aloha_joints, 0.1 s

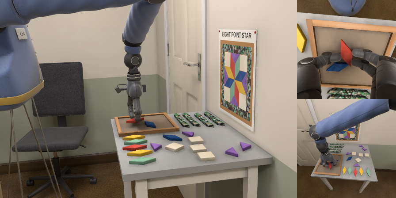R joints 98 10 -114 116 -66 -3 97, 564 85 37, 0 0 -100, -11 99 0, 27, tips 0 -25 159, 15 24 161, -15 24 160. Torso joints 705. Base. Camera 536 -1298 446, 6 97 -22, 100 -7 -4
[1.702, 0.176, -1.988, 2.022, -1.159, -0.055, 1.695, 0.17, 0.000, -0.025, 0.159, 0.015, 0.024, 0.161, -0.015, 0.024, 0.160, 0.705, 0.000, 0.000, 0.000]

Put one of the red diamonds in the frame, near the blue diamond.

[1.685, 0.174, -1.999, 2.012, -1.152, -0.073, 1.683, 0.08, 0.000, -0.020, 0.157, 0.015, 0.019, 0.159, -0.015, 0.020, 0.159, 0.705, 0.000, 0.000, 0.000]
